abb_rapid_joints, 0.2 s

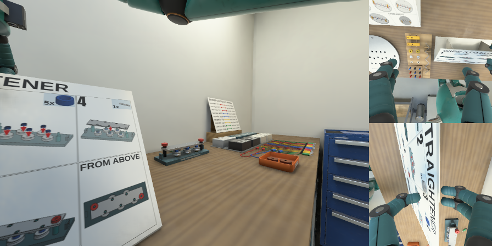R joints 125 28 -79 64 111 -98 65, 500 43 238, 1 -1 -100, 100 0 1, 36, tips 0 -27 130, 12 26 131, -12 26 131. L joints 133 69 -84 71 -65 115 -55, 487 283 377, 0 0 -100, 0 -100 0, 126, tips 0 75 145, 12 -74 147, -12 -74 147. Torso joints 459. Base. Head -41 2. Camera 175 -60 194, 75 -66 -4, -66 -75 0
T_ROB_R: MoveAbsJ [125.3,28.1,-78.6,64.4,110.7,-98.1,64.6], vmax, fine, tool0;
T_ROB_R: g_MoveTo 36.0;
T_ROB_R: Set_thumb [0.0,-26.9,129.7];
T_ROB_R: Set_index [11.5,26.2,130.7];
T_ROB_R: Set_middle [-11.5,26.4,130.6];
T_ROB_L: MoveAbsJ [133.2,69.2,-83.7,70.8,-64.6,115.1,-55.0], vmax, fine, tool0;
T_ROB_L: g_MoveTo 126.1;
T_ROB_L: Set_thumb [0.0,75.1,145.4];
T_ROB_L: Set_index [11.5,-74.1,146.5];
T_ROB_L: Set_middle [-11.5,-74.1,146.5];
Set_torso [458.9];
Set_base [0.0,0.0,0.0];
Set_head [-41.3,2.1];

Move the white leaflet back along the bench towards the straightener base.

T_ROB_R: g_MoveTo 28.1;
T_ROB_R: Set_thumb [0.0,-23.2,129.7];
T_ROB_R: Set_index [11.5,21.3,130.7];
T_ROB_R: Set_middle [-11.5,21.4,130.6];
Set_base [0.0,-0.1,0.0];
Set_head [-41.2,2.1];
